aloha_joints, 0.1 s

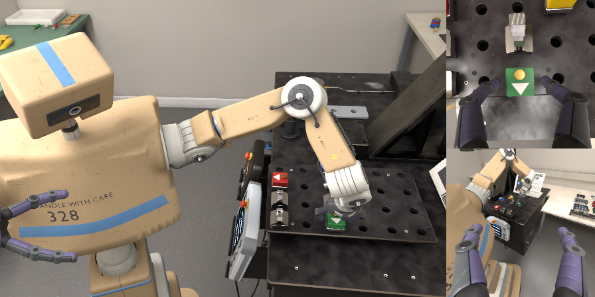R joints 107 42 -66 117 -37 33 -158, 289 -5 1324, -13 92 -37, 99 12 -6, 126, tips 0 -74 146, 0 74 147. L joints -28 125 -14 95 -68 24 -13, 173 638 985, -38 16 -91, 39 92 0, 66, tips 0 42 146, 0 -41 147. Torso joints 536. Base. Camera 797 168 1827, -76 18 -62, 27 96 -5
[-0.482, 2.183, -0.244, 1.656, -1.182, 0.414, -0.222, 0.53, 0.000, 0.042, 0.146, 0.000, -0.041, 0.147, 1.870, 0.740, -1.144, 2.035, -0.647, 0.581, -2.764, 1.00, 0.000, -0.074, 0.146, 0.000, 0.074, 0.147, 0.536, 0.000, 0.000, 0.000]

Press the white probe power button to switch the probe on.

[-0.419, 2.228, -0.269, 1.674, -1.219, 0.443, -0.253, 0.53, 0.000, 0.042, 0.146, 0.000, -0.041, 0.147, 1.870, 0.741, -1.144, 2.035, -0.647, 0.581, -2.764, 1.00, 0.000, -0.074, 0.146, 0.000, 0.074, 0.147, 0.536, 0.000, 0.000, 0.000]
